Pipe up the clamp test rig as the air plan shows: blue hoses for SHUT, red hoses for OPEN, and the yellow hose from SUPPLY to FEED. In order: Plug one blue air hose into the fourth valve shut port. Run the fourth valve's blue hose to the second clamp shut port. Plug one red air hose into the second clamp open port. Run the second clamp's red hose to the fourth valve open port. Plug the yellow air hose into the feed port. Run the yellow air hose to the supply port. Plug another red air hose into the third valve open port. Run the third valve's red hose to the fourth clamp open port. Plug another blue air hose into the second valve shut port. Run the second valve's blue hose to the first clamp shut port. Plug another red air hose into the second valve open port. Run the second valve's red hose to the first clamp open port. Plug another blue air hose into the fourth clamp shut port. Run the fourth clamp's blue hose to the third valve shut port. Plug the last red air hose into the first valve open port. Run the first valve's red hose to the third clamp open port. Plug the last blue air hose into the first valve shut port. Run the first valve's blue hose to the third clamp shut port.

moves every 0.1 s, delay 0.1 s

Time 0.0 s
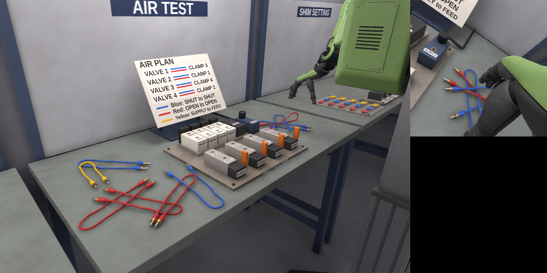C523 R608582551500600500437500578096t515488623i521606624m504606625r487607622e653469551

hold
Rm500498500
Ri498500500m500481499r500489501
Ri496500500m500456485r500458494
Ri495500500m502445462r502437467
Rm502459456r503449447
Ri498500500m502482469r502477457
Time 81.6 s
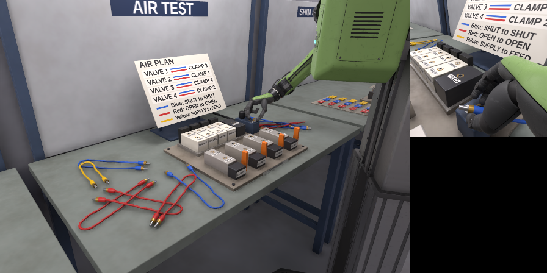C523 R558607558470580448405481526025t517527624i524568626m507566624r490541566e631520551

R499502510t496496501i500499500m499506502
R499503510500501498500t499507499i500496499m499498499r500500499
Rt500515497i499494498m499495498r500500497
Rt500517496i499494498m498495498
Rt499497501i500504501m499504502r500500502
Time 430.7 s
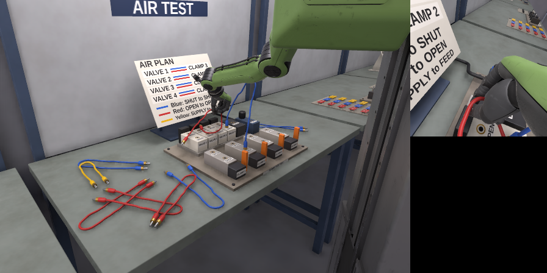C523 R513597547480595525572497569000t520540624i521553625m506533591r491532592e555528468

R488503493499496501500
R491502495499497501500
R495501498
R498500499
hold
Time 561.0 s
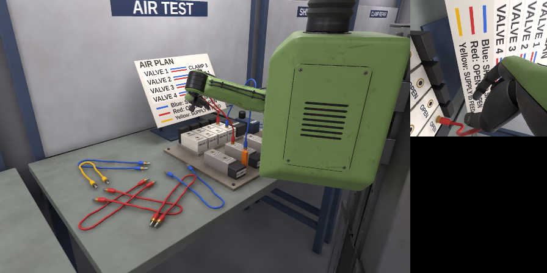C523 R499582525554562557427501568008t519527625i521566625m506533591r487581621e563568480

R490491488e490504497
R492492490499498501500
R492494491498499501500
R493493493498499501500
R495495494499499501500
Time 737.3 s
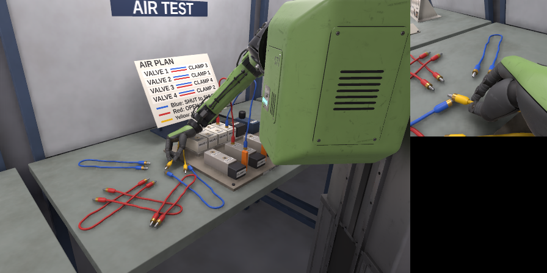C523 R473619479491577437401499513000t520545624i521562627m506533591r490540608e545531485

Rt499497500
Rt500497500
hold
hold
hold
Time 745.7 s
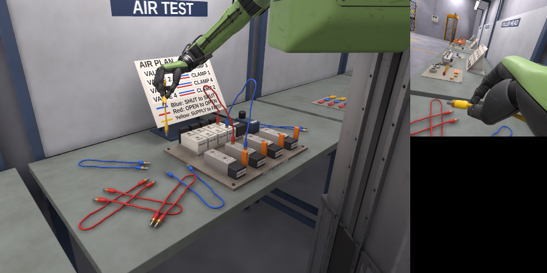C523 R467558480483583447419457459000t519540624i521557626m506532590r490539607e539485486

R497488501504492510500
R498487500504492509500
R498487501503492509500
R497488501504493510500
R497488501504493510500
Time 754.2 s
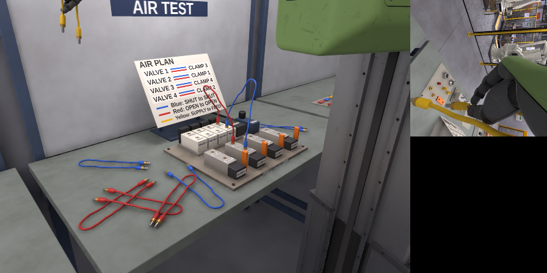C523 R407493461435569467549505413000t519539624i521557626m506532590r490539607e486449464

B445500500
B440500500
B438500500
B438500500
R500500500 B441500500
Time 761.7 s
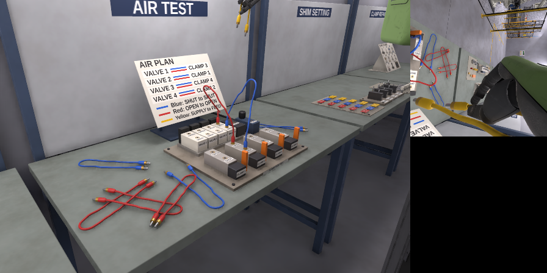C523 R537493550427568506496505400000t519539624i521557626m506532590r490539607e606449511

R500509502499503499500
R500511502499503499500
R500512503499504499500
R500515504499505499500
R501517504499505499500
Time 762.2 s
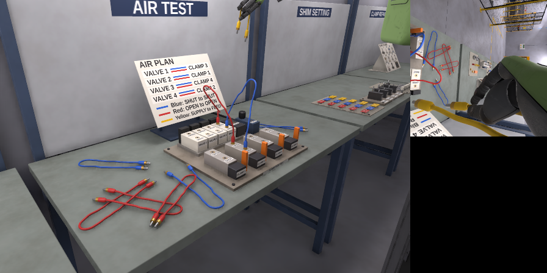C523 R537499551429570510490503401000t519539624i521557626m506532590r490539607e607451512

R502519504499506498500
R502521505499506498500
R502523505499507498500
R503523504499507498500
R503522504499507498500
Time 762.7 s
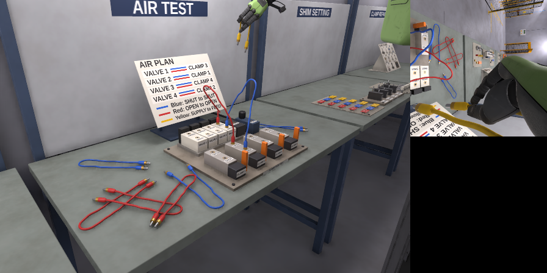C523 R538511554433572516478502402000t519539624i521557626m506532590r490539607e609455513

R504522503499507498500
R504521502499506498500
R504519502499506498500
R504517503499506498500
R504515502499505499500
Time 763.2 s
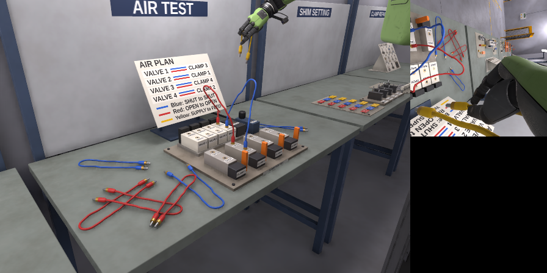C523 R540522556438575522467500406000t519539624i521557626m506532590r490539607e611460513

R503514502500504499500
R503513501500504498500
R503511501499504498500
R503509501499503499500
R503508501500503500500
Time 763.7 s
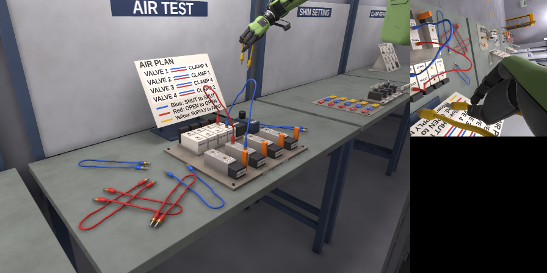C523 R542530557442577526459500409000t519539624i521557626m506532590r490539607e613463513

R502507500500502499500
R502506500500502499500
R502504500
R501502500500501500500
hold
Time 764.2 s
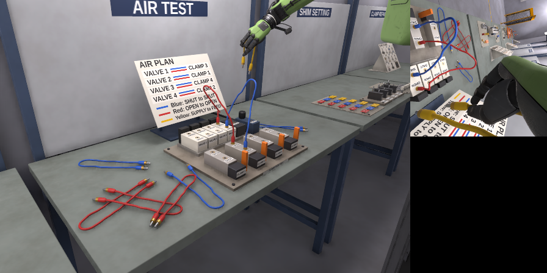C523 R543533558443578527457500410000t519539624i521557626m506532590r490539607e614464513

hold
hold
hold
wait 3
R500501500
R500505499e500505500
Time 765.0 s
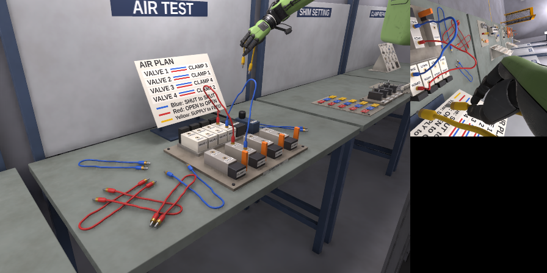C523 R543533558443578528456500410000t519539624i521557626m506532590r490539607e614465513

R500511499e500512500
R500516500e499517500
R499521501e500520500
R499526500e501523500
R500527500e501523500
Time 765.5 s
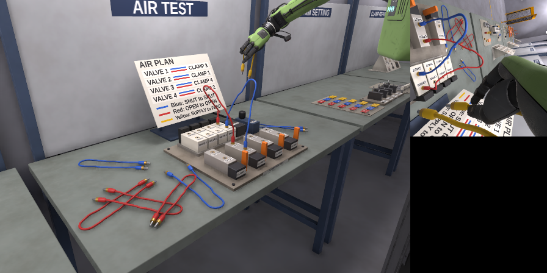C523 R543542558444578528456500410000t519539624i521557626m506532590r490539607e614471513

R500523500e500522500
R499521500e500521500
R499521500e500521500
R499523500e500522500
R500522501e500522500
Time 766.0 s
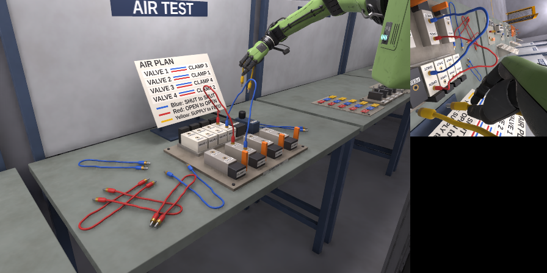C523 R543555558444578528456501410000t519539624i521557626m506532590r490539607e615484513

R500523501e500522500
R500521500e500521500
R499522500e500522500
R499522500e500522500
R499523500e500522500
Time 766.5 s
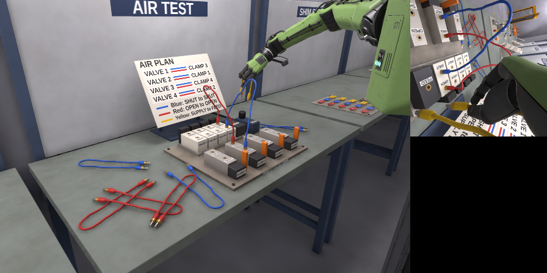C523 R543567558444578528456501410000t519539624i521557626m506532590r490539607e615497514

R500522500e500522500
R500519500e499521500
R500514501e499518500
R499508500
hold
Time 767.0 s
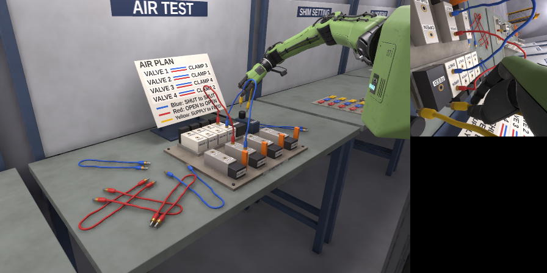C523 R543577558443578528456500410000t519539624i521557626m506532590r490539607e614508513

hold
hold
hold
hold
hold
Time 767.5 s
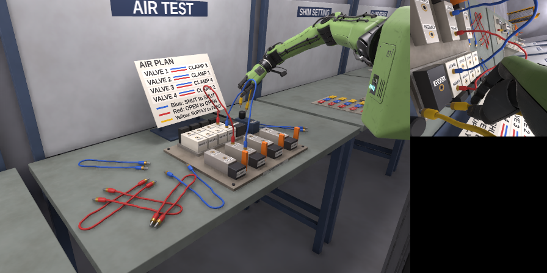C523 R543578558443578528456500410000t519539624i521557626m506532590r490539607e614509513

hold
hold
R500500500
hold
hold
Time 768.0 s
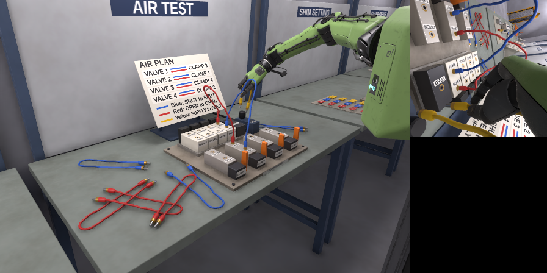C523 R543578558444578528456500410000t519539624i521557626m506532590r490539607e614509513

hold
hold
hold
hold
hold
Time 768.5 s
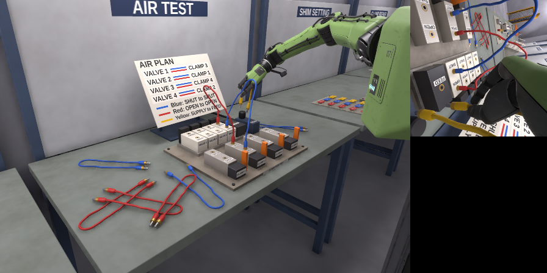C523 R543578558444578528456500410000t519539624i521557626m506532590r490539607e614509513

hold
hold
hold
hold
hold
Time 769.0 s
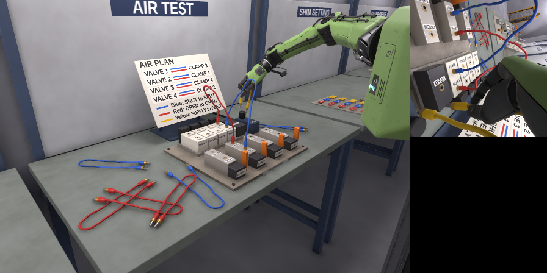C523 R543578558444578528456500410000t519539624i521557626m506532590r490539607e614509513

hold
hold
R501501499
R503502498499499500500
R504503497498499500500
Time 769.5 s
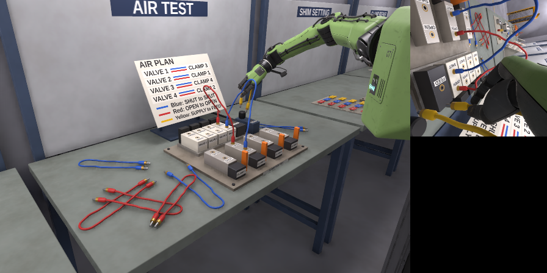C523 R544578557443578528456500410000t519539624i521557626m506532590r490539607e614509513

R505503497498499500500
R506503496498498500500
R506503496498498500500
R505503497498498500500
R504503497
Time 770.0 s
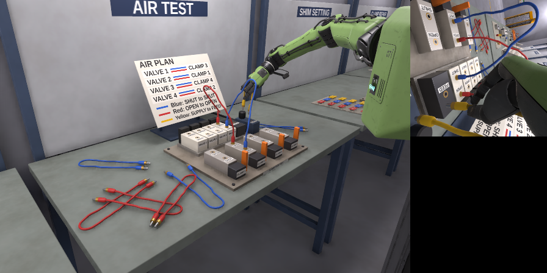C523 R546580556443579523459497409000t519539624i521557626m506532590r490539607e616510513

R503502497499499500500
R503501497
R503501497499500500500
R502501498
R501501499
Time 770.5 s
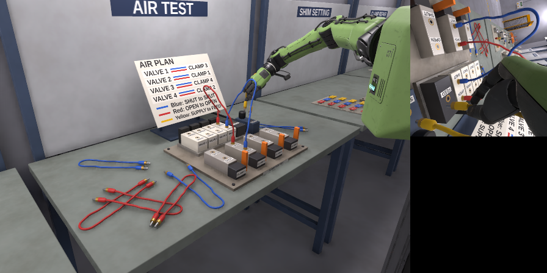C523 R548581554442579521460495409000t519539624i521557626m506532590r490539607e617511513

hold
hold
hold
hold
hold
R500502500e499503500
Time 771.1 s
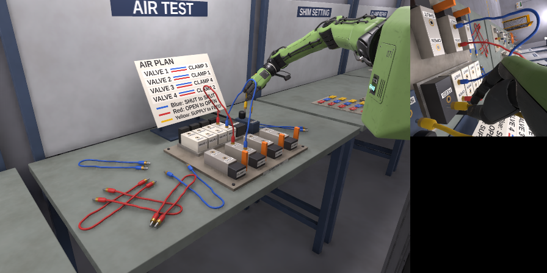C523 R548581554442579521460495408000t519539624i521557626m506532590r490539607e617512513

R500506500e499508500
R500510500e499511500
R499509500e499510500
hold
hold
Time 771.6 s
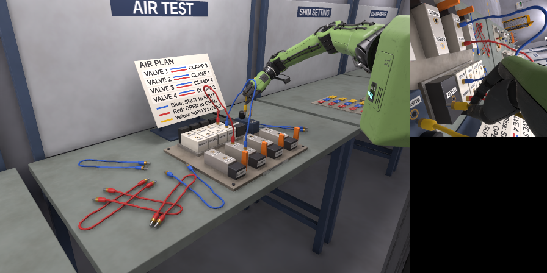C523 R548585554442579520460494408000t519539624i521557626m506532590r490539607e617516513

hold
hold
hold
hold
hold
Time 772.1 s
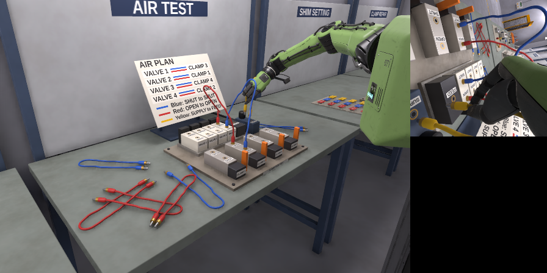C523 R548585554442579520460495408000t519539624i521557626m506532590r490539607e617516513

hold
hold
hold
hold
hold
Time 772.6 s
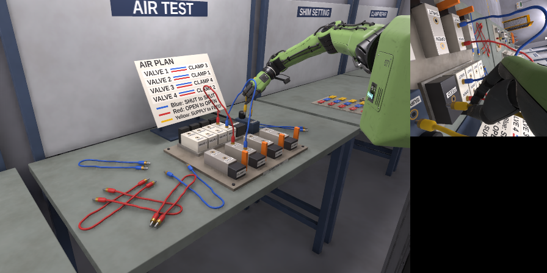C523 R548585554442579520460495408000t519539624i521557626m506532590r490539607e617516513

hold
hold
hold
hold
hold
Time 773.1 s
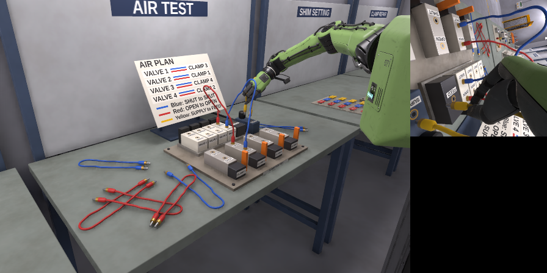C523 R548585554442579520460495408000t519539624i521557626m506532590r490539607e617516514

hold
R501500498500498500500
R502500497500497500500
R503500496500496500500
R503500496500496499500
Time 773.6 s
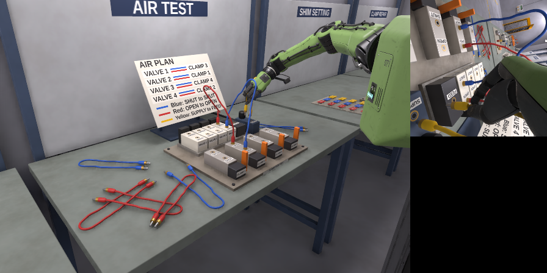C523 R549585553442579519463495407000t519539624i521557626m506532590r490539607e616516513

R502500496500496499500
R502500496500497500500
R502500497500497500500
R502499498500498500500
hold
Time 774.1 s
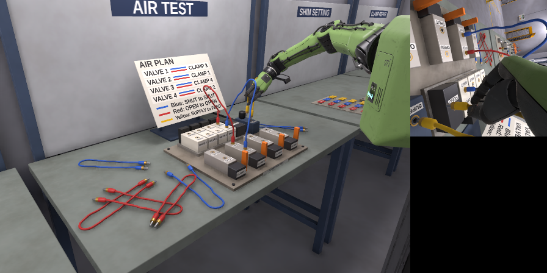C523 R550585552441579515469495405000t519539624i521557626m506532590r490539607e616515514

R500500499
hold
hold
hold
hold
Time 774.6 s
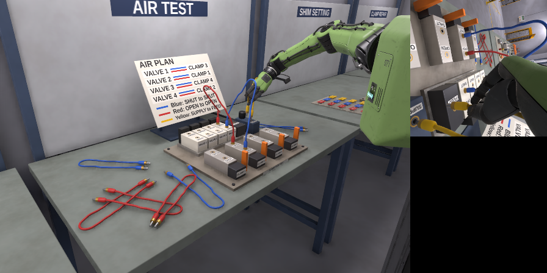C523 R550585551441579515469495405000t519539624i521557626m506532590r490539607e616515514

hold
hold
hold
hold
hold
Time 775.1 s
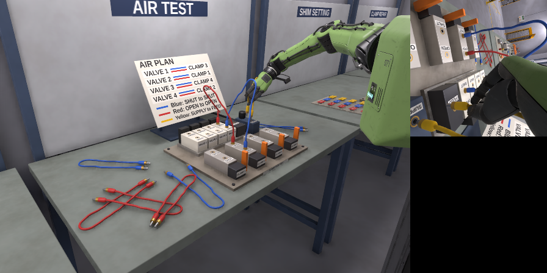C523 R550585551441579515469495405000t519539624i521557626m506532590r490539607e616515514

hold
hold
hold
hold
hold
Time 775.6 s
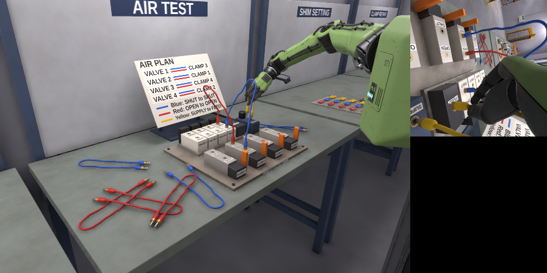C523 R550585551441579515469495405000t519539624i521557626m506532590r490539607e616515514

hold
hold
hold
R500501500
R501502500
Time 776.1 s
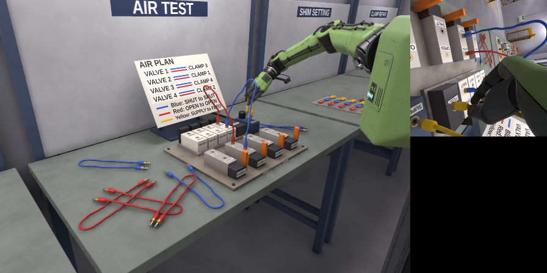C523 R550585551441579515469495405000t519539624i521557626m506532590r490539607e616515514

R501502500500501500500
R500502500
R500502500500501500500
R500503500500501500500
R499503499500501500500
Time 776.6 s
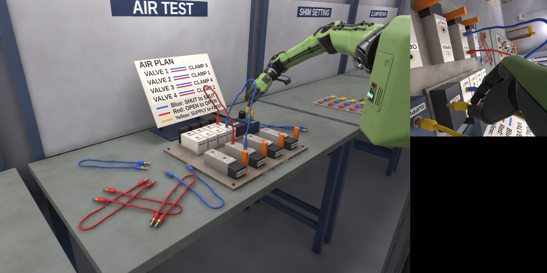C523 R550587552441579516467495406000t519539624i521557626m506532590r490539607e616516514

R499503499500501500500
R499502500500502500500
R499502500
R499503500500501500500
R499503499500501500500
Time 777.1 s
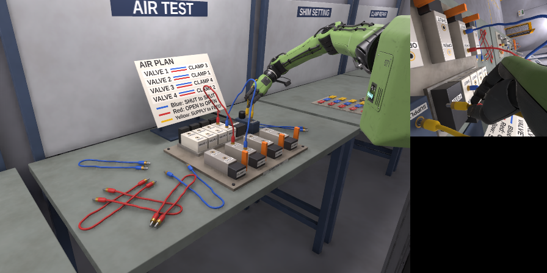C523 R550588551442579517465495406000t519539624i521557626m506532590r490539607e617516513

hold
hold
hold
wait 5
R498500500500501500500
R496501499
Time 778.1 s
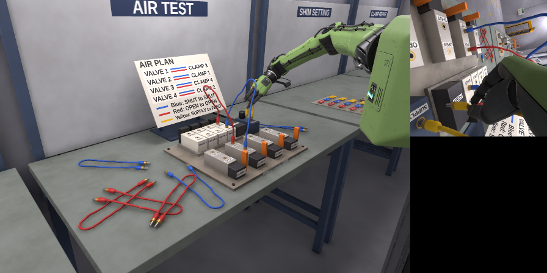C523 R550589551442579518464495407000t519539624i521557626m506532590r490539607e617517513

R494501498500502500500
R493501498500503500500
R491501498500503500500
R490501497500503500500
R489501497500504500500
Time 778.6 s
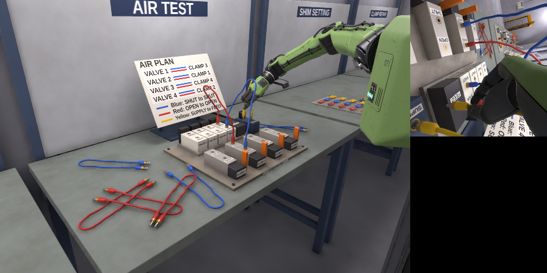C523 R546590550443579521460495409000t519539624i521557626m506532590r490539607e617516513

R489501497500504500500
R489501497500504500500
R489501496500504501500
R489501497500504501500
R490501497500504500500
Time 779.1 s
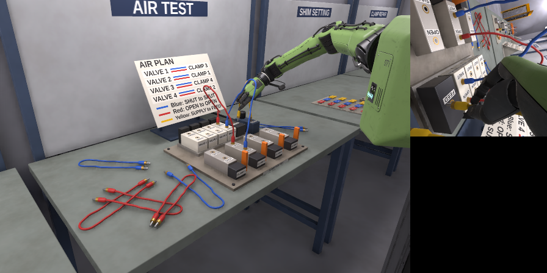C523 R540590549444579525453495412000t519539624i521557626m506532590r490539607e617516513

R491500497500504500500
R492500498500504500500
R493500498500503500500
R494500498500502500500
R495500498500502500500
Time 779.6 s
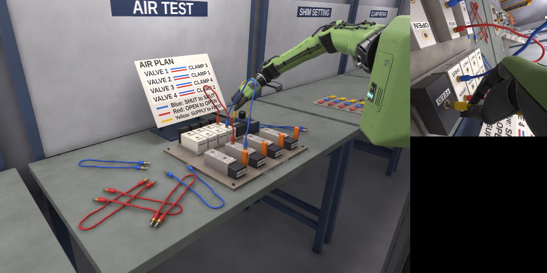C523 R536591548446579529447495416000t519539624i521557626m506532590r490539607e617515513

R496499499
hold
hold
hold
hold
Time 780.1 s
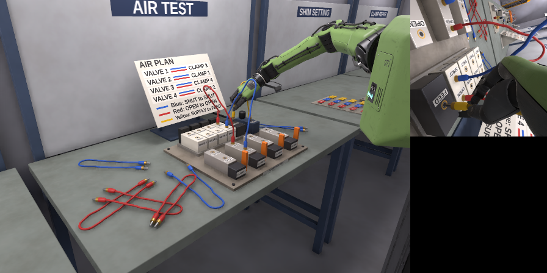C523 R535591547447579530445495416000t519539624i521557626m506532590r490539607e616515513

hold
hold
hold
hold
hold
